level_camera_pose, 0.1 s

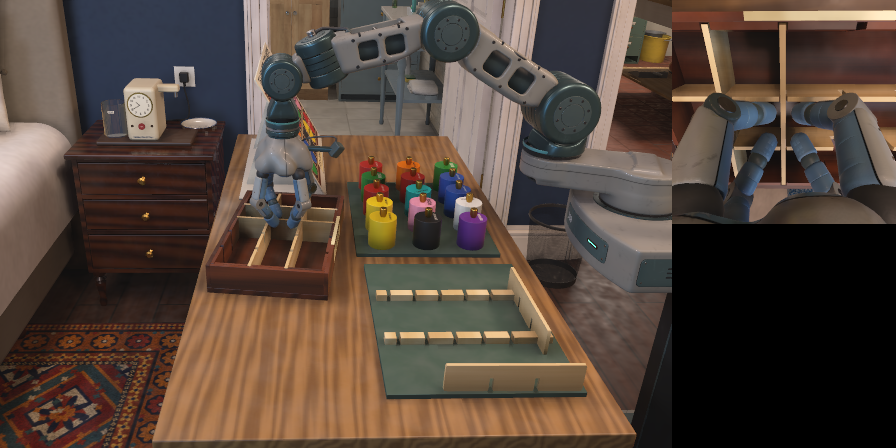R -84 523 1135, 1 100 1, -77 1 -64, 29, tips 0 -24 157, 24 0 157, 0 24 157, -24 0 157. Base. Camera 585, 1 43 90, 100 -2 0
R479631534501600501423501436029t500500500i500500500m500500500r500500500 B500500500

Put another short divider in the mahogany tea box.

R479630534501600501423501436030m500501501r500500499
